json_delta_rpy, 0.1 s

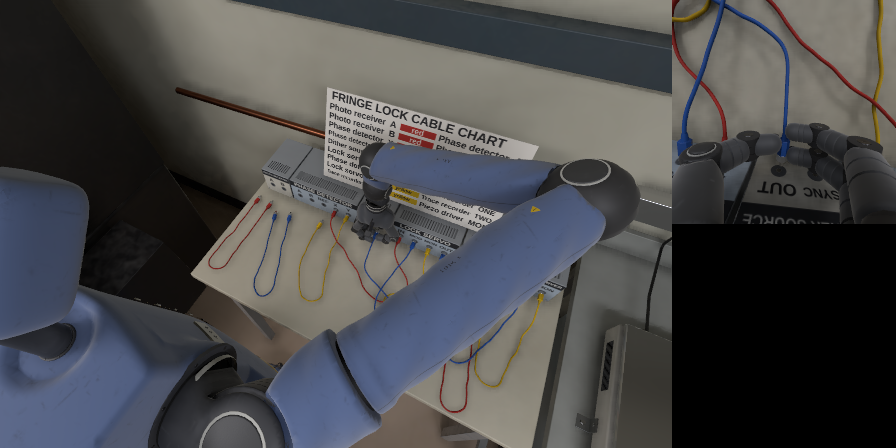R 662 -154 37, 0 0 -100, -8 100 0, 4, tips 0 -15 158, 15 11 160, -15 14 160. Base. Camera 135 -369 1001, 45 31 -84, 47 -88 -7

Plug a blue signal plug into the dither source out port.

{"arm": {"position": {"x": 2.2, "y": -0.2, "z": -0.6}, "rotation": {"roll": 0.0, "pitch": -0.5, "yaw": 0.0}, "grip": 0.00}}
